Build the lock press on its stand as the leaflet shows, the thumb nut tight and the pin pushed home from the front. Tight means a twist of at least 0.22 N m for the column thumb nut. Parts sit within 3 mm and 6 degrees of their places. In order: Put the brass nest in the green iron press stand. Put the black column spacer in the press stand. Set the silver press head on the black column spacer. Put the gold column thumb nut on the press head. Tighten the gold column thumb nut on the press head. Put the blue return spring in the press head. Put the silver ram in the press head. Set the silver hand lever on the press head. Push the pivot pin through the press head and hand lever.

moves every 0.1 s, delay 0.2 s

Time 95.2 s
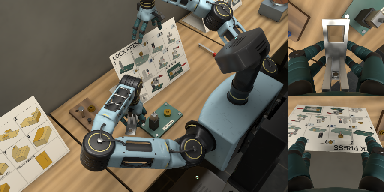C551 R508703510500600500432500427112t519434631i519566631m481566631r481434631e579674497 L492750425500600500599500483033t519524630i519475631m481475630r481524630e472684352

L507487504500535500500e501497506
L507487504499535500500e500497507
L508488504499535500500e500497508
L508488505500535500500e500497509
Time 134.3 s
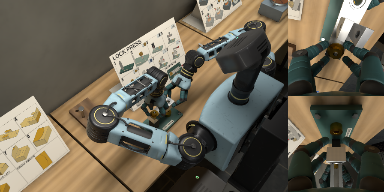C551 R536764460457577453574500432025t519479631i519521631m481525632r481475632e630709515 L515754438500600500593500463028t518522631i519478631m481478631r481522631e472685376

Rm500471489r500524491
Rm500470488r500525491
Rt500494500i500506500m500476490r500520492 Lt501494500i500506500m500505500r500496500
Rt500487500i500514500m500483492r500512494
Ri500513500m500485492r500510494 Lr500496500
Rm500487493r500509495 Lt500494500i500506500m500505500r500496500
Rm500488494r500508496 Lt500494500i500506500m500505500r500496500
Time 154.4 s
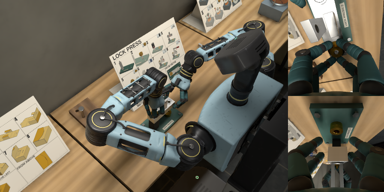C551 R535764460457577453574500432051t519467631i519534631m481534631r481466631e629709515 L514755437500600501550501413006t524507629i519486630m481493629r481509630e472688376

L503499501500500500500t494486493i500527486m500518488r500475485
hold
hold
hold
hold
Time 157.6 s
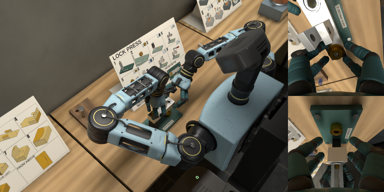C551 R536764460457577453574500432051t519467631i519534631m481534631r481466631e629709515 L516754438499600500539500408029t519523631i519477631m481477631r481523631e472688377

L501499499500474500500
L500499499500469500500
L500500499500467500500e501496500
L500500499500467500500
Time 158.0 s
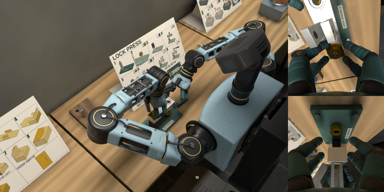C551 R536764460457577453574500432051t519467631i519534631m481534631r481466631e629709515 L516754438499600499552500415029t519523631i519477631m481477631r481523631e472688377

L501500499501467500500
L501499499501467500500
L501499499501473500500
L500499499500483500500
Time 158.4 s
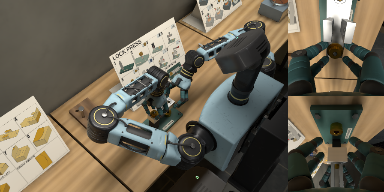C551 R536764460457577453574500432051t519467631i519534631m481534631r481466631e629710515 L516754438500600499581500441029t519523631i519477631m481477631r481523631e472687377

hold
hold
L501500499
hold
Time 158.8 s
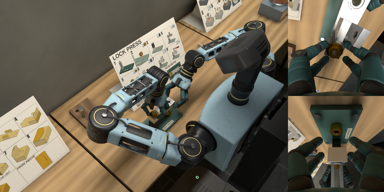C551 R536764460457577453574500432051t519467631i519534631m481534631r481466631e629710515 L516754438500600500593500462029t519523631i519477631m481477631r481523631e472687377

hold
Lt500495500i500505500m500504500r500496500
hold
Li500505500m500504500r500496500
Lt500495500i500505500m500504500r500496500
Li500505500m500504500r500496500
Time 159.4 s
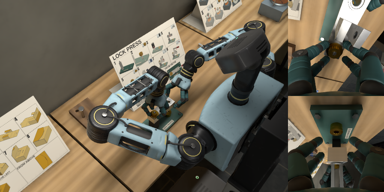C551 R536764460457577453574500432051t519467631i519534631m481534631r481466631e629710515 L516754438500600500593500463023t519519631i519480631m481479631r481520631e472687377

Lt500495500i500505500m500504500r500496500
Lt500495500i500505500m500499500r500496500
Li500505500m500499500r500496500
Lt500497500r500496500
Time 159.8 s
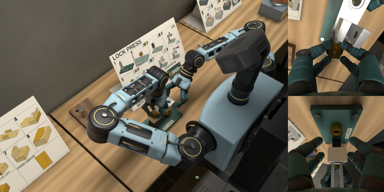C551 R536764460457577453574500432051t519467631i519534631m481534631r481466631e629710515 L516754438500600500593500463014t519515631i519485631m481482631r481517631e472687377

Lt500498499i500506498m500505499r500496499
Lt500490495i500518491m500518493r500485493
Lt500483491i500529484m500529486r500474486
Lt500482490i500533480m500533482r500470482
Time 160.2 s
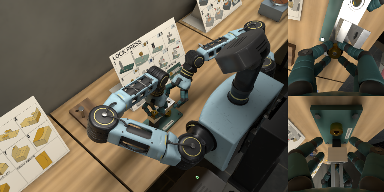C551 R536764460457577453574500432051t519467631i519534631m481534631r481466631e630710515 L516754438500600500593500463007t519510631i519487632m481482631r481512631e472687377

Lt500489493
Lt500496498i500526485m500527487r500474486
Lt500498500i500525486m500526488r500475487
L502500498m500525488
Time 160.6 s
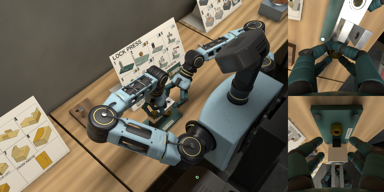C551 R535764461457577453574500432051t519467631i519534631m481534631r481466631e630710515 L516754438500600499593500463000t519498625i519489631m481484631r481513631e472687377

L502502498r500476487
L502504498i500523487m500523489r500477488
L501506498t500498499i500522488m500522490r500478489
Lt500499499i500521489m500521491r500479490
L501507498i500520490m500520492r500480491
Lt500499500
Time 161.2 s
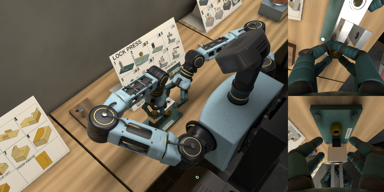C551 R536764460457577453574500432051t519467631i519534631m481534631r481466631e630710515 L516754438499600499593500463000t519499626i519489631m481484631r481513631e472687377

Lt500498499i500521489m500522490r500478490
Lt500497498i500523487m500523489r500476488
hold
Li500523488r500477489
Lt500496499i500524487m500524489r500475488
Lt500495498i500526486m500526487r500473486
L502506498i500526485m500527487
L502505498m500526487
L502504498500501500500t500496498i500524486m500525488r500475487
L502503498500506500500t500497498i500524487m500524489r500475488
L502503498500511500500i500523487m500523489r500476488
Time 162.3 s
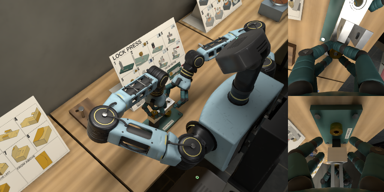C551 R536764460457577453574500432051t519467631i519534631m481534631r481466631e629710515 L516754438499600499593500463000t519499626i519489631m481485631r481514631e472687377

L502503498500511499500t500497499i500523488
L502503498
hold
Lm500521490
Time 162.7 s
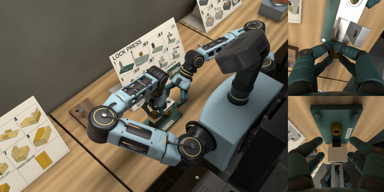C551 R535764460457577453574500432051t519467631i519534631m481534631r481466631e629710515 L515754438499600499589500455000t519499626i519489631m481486630r481515631e472687377

L502503498500501500500t500498499i500522489m500520491r500477489
Lt500499499i500521489m500519491
Li500520490m500518492r500478490
L502503498500502500500t499500500i500519490r500479490
L502503498500506500500t500499499i500521489m500519491r500477489
L502503498500511500500t500498499i500523488m500521490r500476488
L502503498500515499500t500497499r500475488e500500501
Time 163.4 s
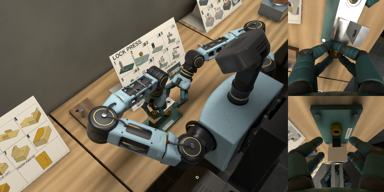C551 R536764460457577453574500432051t519467631i519534631m481534631r481466631e630710515 L515754438499600500589501454000t519500626i519489631m481486630r481515631e472687377

L503503499500516499500i500524487m500521490
L503503499500516499500
L504503499499515500500t499499500i500523488m500518491r500477489
L504502499499511500500i500522489m500516492r500479490
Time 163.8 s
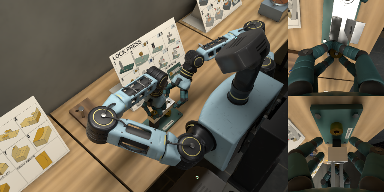C551 R535764460457577453574500432051t519467631i519534631m481534631r481466631e629709515 L515754438499600500582501443000t520499625i519489631m481488630r481513631e472687376

Lt499501501i500520490m500514493r500481491
L504502499500503499500t499502502i500519491m500513494r500482492
Li500518491m500511494r500483492
Lt499503502i500517492m500511495r500484493
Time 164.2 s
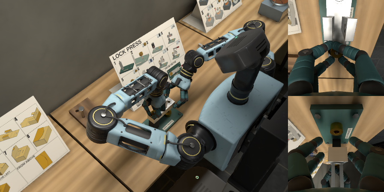C551 R535764460457577453574500432051t519467631i519534631m481534631r481466631e629709515 L515754438499600499575501433000t520498625i519488631m481490630r481513631e472687377

Lm500510495r500485493
L505501499t499508503i500510495m500505497r500491496
Lt499517505i500499498m500495500r500501499
Lt499522505i500491499m500489501r500509500
Lt499524506i500489501m500488502r500511501
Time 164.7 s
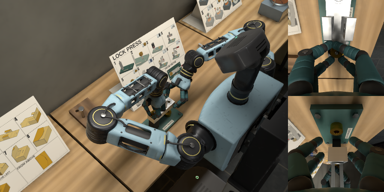C551 R535764460457577453574500432051t519467631i519534631m481534631r481466631e629709515 L515754438499600500574500433000t520500626i519488631m481489629r481512631e472687377

Lt499521504i500491501m500489502r500510501
L500500499t500508501m500495501r500505500
Lt500501500i500498500r500501500
Lt500497500
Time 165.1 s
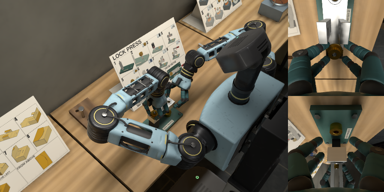C551 R536764460457577453574500432051t519467631i519534631m481534631r481466631e630709515 L516754438499600499573500432030t518525632i519479631m481478631r481522631e472687377

Lt500497500
hold
L500499499
hold
L500498499
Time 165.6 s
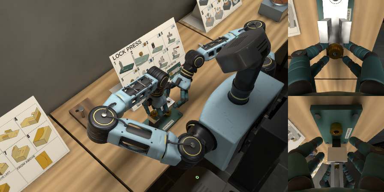C551 R536764460457577453574500432051t519467631i519534631m481534631r481466631e629709515 L516754438500600499573500432029t519522631i519478631m481477631r481522631e472687377

L500497499500499500500
L500498499500490500500
L500499499500480500500
L500500499500472500500
L500500499500471500500
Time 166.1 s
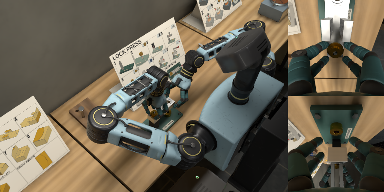C551 R536764460457577453574500432051t519467631i519534631m481534631r481466631e629709515 L516754438500600499577500436029t519522631i519478631m481477631r481522631e472687377

L501500499501479500500
hold
hold
hold
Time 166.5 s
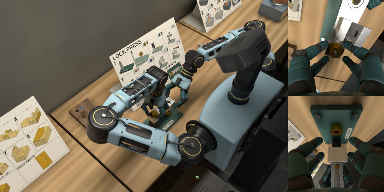C551 R536764460457577453574500432051t519467631i519534631m481534631r481466631e629709515 L516754438500600500592500462029t519522631i519478631m481477631r481522631e472687376

hold
Lt500494500i500505500m500505500r500495500
hold
Lt500494500i500505500m500505500r500495500
Lt500494500i500505500m500505500r500495500
Lt500494500i500505500m500505500r500495500
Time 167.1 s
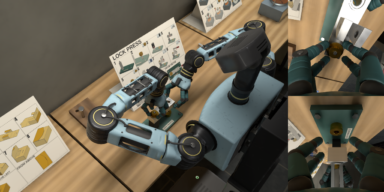C551 R536764460457577453574500432051t519467631i519534631m481534631r481466631e629709515 L516754438500600500593500463024t519520631i519479631m481479631r481520631e472687376

Lt500495500i500505500m500505500r500495500
Li500505500m500501500r500495500
Lt500497499i500504499m500505499r500497499
Lt500491496i500514494m500515494r500487494
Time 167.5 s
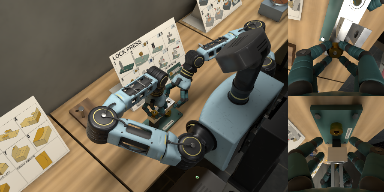C551 R536764460457577453574500432051t519467631i519534631m481534631r481466631e629709515 L516754438500600500593500463010t519512631i519485631m481484632r481514631e472687376

Lt500485492i500523488m500525488r500478488
Lt500485492i500524487m500526487r500477488
L500502499i500523488m500525487
L501503498t500496498
L501505498m500523488r500477488
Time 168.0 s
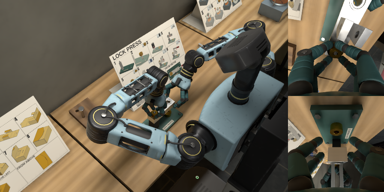C551 R536764460457577453574500432051t519467631i519534631m481534631r481466631e629709515 L515754438500600500593500463000t519501626i519487631m481485631r481514631e472687376

L501506498t500499499i500521489
L501506498500500500500m500522489r500477489
Lt500498499r500476488
Lt500496498i500523487m500525487r500474486
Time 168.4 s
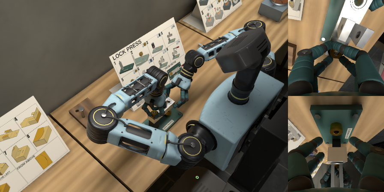C551 R536764460457577453574500432051t519467631i519534631m481534631r481466631e629709515 L515754438500600500593500463000t519499625i519488631m481486631r481514631e472687376

Lt500494497i500525485m500527485r500471484
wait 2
Li500525486r500471485
L502505498500501500500
L502505497500505500500
L502505497500510500500t500496498e501500500
L502505497500513499500m500526486
L503505498500515499500r500471485
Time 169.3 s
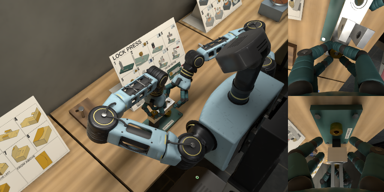C551 R536764460457577453574500432051t519467631i519534631m481534631r481466631e629709515 L515754438499600500592501461000t519499625i519488630m481487631r481515631e472687377

L503505498500516499500
L503504498500515500500i500524486r500472485
L504504498499511500500i500524487m500522488r500474486
Lt498498500i500523488m500521489r500475487
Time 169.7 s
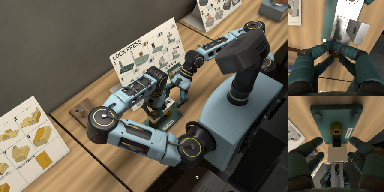C551 R535764460457577453574500432051t519467631i519534631m481534631r481466631e630710515 L515754438499600500585501448000t520498624i519488630m481489630r481514631e472687376

Lt498499500i500523488m500520489r500477487
Lt498500501i500522489m500519490r500477488
L504504499m500518490r500478489
L504504499500502499500t498501501i500521489r500479489
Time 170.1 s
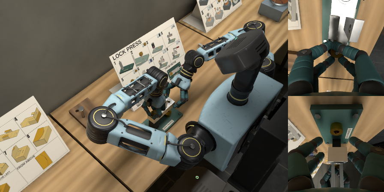C551 R535764460457577453574500432051t519467631i519534631m481534631r481466631e630710515 L515754438498600500581501441000t520497624i519488630m481490630r481512631e472687376

L504504499500507499500i500520490m500517491
L504504499500512499500r500480490
L504504499500515499500
L504504499500517499500
L504504499500517499500
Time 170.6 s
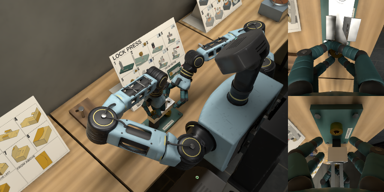C551 R535764460457577453574500432051t519467631i519534631m481534631r481466631e630710515 L515754438499600500576501435000t520496623i519488630m481491629r481512631e472687376

L504503498500517499500t498503502m500515492
L504503498500513499500t498504503i500519491m500514493r500480491
Lm500513493r500481491
Li500518492m500512494
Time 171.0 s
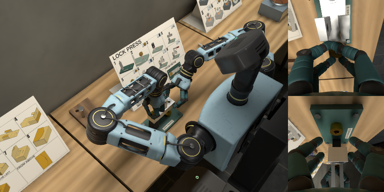C551 R535764460457577453574500432051t519467631i519534631m481534631r481466631e630710515 L514754438499600499564500423000t520495623i519487630m481492629r481513631e472688376

L505504498t498506503i500517492m500510494r500482492
L505504498501502500500t498507504i500516493m500509495r500484493
hold
Li500516494m500508496
Rt500506500i500494500m500494500r500506500 L505503498i500515494r500485494
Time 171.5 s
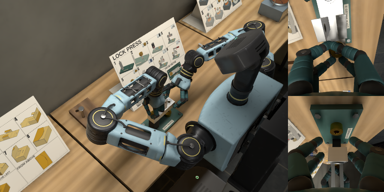C551 R535764460457577453574500432051t519467631i519534631m481534631r481466631e630710515 L514754438499600499561500421000t520494623i519486631m481493629r481513630e472688376

Rt500512500i500488500m500488500r500512500 L505502498t498512506i500511496m500504498r500490496
Rt500512500i500488500r500512500 L505500499t498519507i500501499m500494501r500499499
Rt500504499i500494499m500495499r500505499 L504499500t499522507i500493501m500486503r500508501
Rt500513495i500479493m500479493r500521493 L502499501i500493501r500511502e501496502
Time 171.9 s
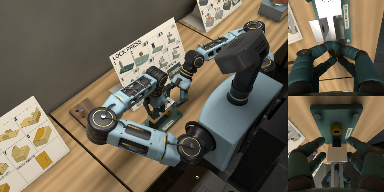C551 R535764460457577453574500432043t519471632i519530631m481530631r481470631e630710515 L515754438499600499561500421000t520498625i519488630m481494628r481511630e472688376

Rt500504499i500495499m500495499r500506499 Lt500510502
Rt500514496i500481493m500478493r500523493
Rt500518492i500474486m500463483r500538483 L501499499
R500501500t500519491i500473485m500460481r500540481
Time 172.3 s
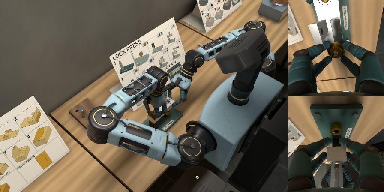C551 R536763460457577453574500432014t519484629i519514628m481526631r481474631e630709515 L516754438500600500560500420021t519519631i519481631m481483630r481518631e472687377

Rt500489504i500515506m500494500r500506500
R499501500t500489504m500493500
Rm500492500
Rm500489500r500506500
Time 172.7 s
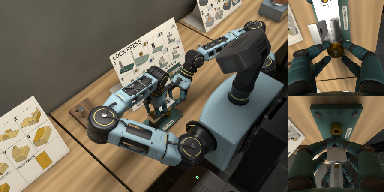C551 R536764460457577452574500432000t519490627i519506625m481526631r481476631e629709515 L516753438499600500560500420024t519520631i519480631m481481631r481520631e472687377

Rm500488499
Rm500486498r500507499
Rm500485497r500508499
Rm500484496
Rm500483496r500509498
R500500499500500500500m500482495r500510498
Rm500481495
Rm500480494r500511497
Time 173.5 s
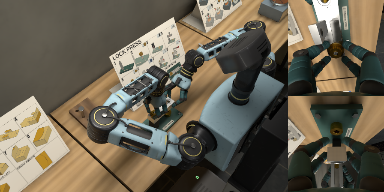C551 R536763460457577452574500433025t519480631i519520631m481527633r481476632e629709515 L516753438499600500560500420024t519520631i519480631m481481631r481520631e472687377

Rm500479494r500512497
R500500499m500478493r500513496
Rm500477493
Rm500476492r500514496
Rm500476492r500515496
Rt500498500i500502500r500514496 Lt500501500i500499500m500498500r500501500
Rt500486500i500514500m500489494r500502497 Lt500506500i500494500m500493500r500506500
R499500500t500485500i500515500m500492495r500498497
R498500501i500513500m500494495r500497498
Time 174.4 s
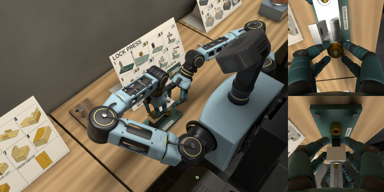C551 R536764460457577452574499433027t519479631i519521631m481526632r481475632e630709515 L516753438499600500560500420025t519521631i519480631m481480631r481520631e472687377

Rt500494500m500496497r500497499
Rm500497498r500493501
R500499501m500498498r500493501
Rm500499499r500494501
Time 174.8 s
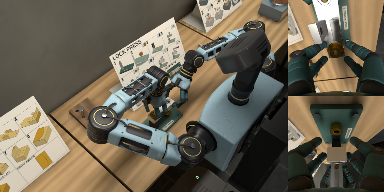C551 R535764460457577452574499433055t519464631i519535631m481528630r481471630e629710515 L516753438500600500560500420036t519526631i519474631m481474631r481526631e472687377

Rm500500499
Rm500501500 L501499499
Rm500501501
R503496501m500502501 L501493499
R506490505m500503501 L501485499
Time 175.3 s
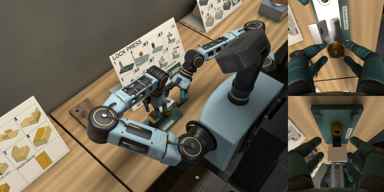C551 R535764461457577452574500433056t519464631i519536631m481530629r481465631e629710515 L516754438500600500560500420036t519526631i519474631m481474631r481526631e472687377

R512481513501500499500m500504501 L497474498
R519472522503500498500m500504501 L491466497500499500500
R526471534509500492500 L477471495500496500500
R531477544517500485500 L460486493500491500500
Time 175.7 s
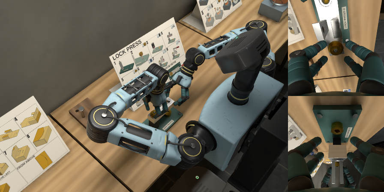C551 R537761463457577453574500432056t519464631i519536631m481533630r481464631e632708515 L516749438499600500560500420036t519526631i519474631m481474631r481526631e472685376

R533486552524500478500 L444503491499485500500
R533492557528500474500 L432514489500479500500e495512466
R531494557528500473500 L426519488500476501500e496512467
R530495554526500475500 L424520487500475501500e498512471
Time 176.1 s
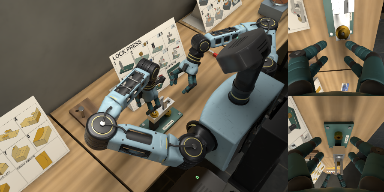C551 R547753477468588466574500432056t519464631i519536631m481535631r481464631e639703513 L504743436500600500567500425036t519526631i519474631m481474631r481526631e471685367

R526495545521500480500 L425520487500475501500
R521497534514500487500e496494500 L426520487500474501500
R513497521 L428518488500475502500e499510491
R507499510e500498500 L430517490500478502500
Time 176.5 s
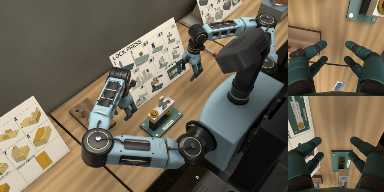C551 R556752494492599491574500432056t519464631i519536631m481535631r481464631e636700514 L482748433501600500583499444036t519526631i519474631m481474631r481526631e470690357

Re498499500 L440514492500483502500
R501500501501500499500 L455512493
R501500500 L472508496500495501500
hold
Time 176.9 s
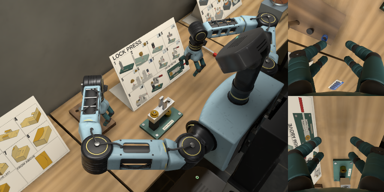C551 R561751501500600499574500432056t519464631i519536631m481535631r481464631e637698514 L455755429501600500596499471036t519526631i519474631m481474631r481526631e470693354

L496501499
hold
hold
L500506499
